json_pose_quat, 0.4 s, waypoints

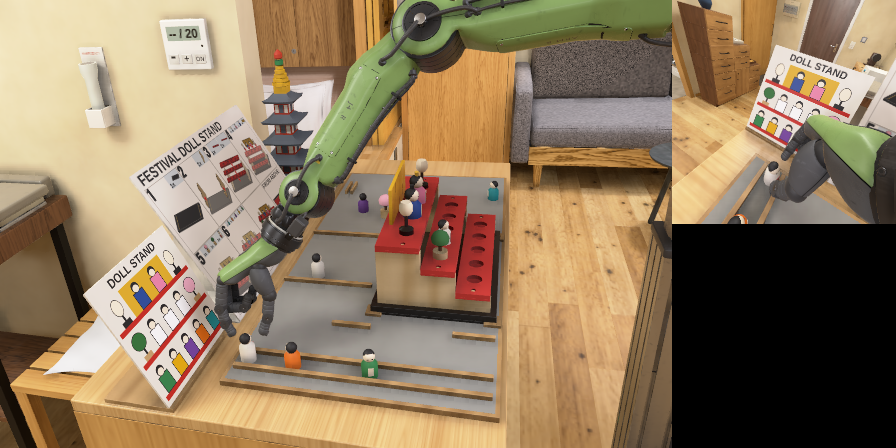R 238 -760 62, 32 8 -95, 17 -98 -3, 20, tips 15 22 125, 15 72 126, 7 44 74, -10 40 66. Base. Camera 903 -404 592, -86 -26 -45, -26 96 -7
{"arm": {"position": [0.238, -0.760, 0.062], "rotation": [0.028, -0.983, -0.084, -0.163], "gripper": 0.020, "thumb": [0.015, 0.022, 0.125], "index": [0.015, 0.072, 0.126], "middle": [0.007, 0.044, 0.074], "ring": [-0.010, 0.040, 0.066]}, "base": [0.000, 0.000, 0.000]}

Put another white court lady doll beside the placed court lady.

{"arm": {"position": [0.248, -0.760, 0.036], "rotation": [-0.011, -0.971, -0.086, -0.223], "thumb": [0.016, 0.022, 0.125]}}
